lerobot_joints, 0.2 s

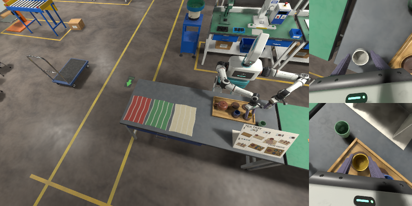R joints 98 -5 -89 64 -96 77 -141, 559 126 854, 32 19 -93, 52 -85 0, 57. L joints 130 73 -123 120 -78 90 -102, 369 340 833, 0 0 -100, 57 -82 0, 80. Torso joints 205. Base. Camera 1430 -566 2284, -48 -21 -85, -28 96 -8
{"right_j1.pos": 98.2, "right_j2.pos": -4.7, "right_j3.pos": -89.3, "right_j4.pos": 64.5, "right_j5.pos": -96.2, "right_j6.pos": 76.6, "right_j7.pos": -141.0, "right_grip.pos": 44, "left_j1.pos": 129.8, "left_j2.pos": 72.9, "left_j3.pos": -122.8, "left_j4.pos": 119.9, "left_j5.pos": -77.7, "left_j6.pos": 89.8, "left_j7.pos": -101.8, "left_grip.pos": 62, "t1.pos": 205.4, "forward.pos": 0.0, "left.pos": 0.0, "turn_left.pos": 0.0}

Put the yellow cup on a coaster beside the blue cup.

{"right_j1.pos": 98.0, "right_j2.pos": -4.6, "right_j3.pos": -89.4, "right_j4.pos": 64.6, "right_j5.pos": -96.4, "right_j6.pos": 76.5, "right_j7.pos": -140.9, "right_grip.pos": 32, "left_j1.pos": 129.8, "left_j2.pos": 72.9, "left_j3.pos": -122.8, "left_j4.pos": 119.9, "left_j5.pos": -77.7, "left_j6.pos": 89.8, "left_j7.pos": -101.8, "left_grip.pos": 62, "t1.pos": 205.5, "forward.pos": 0.0, "left.pos": 0.0, "turn_left.pos": 0.0}
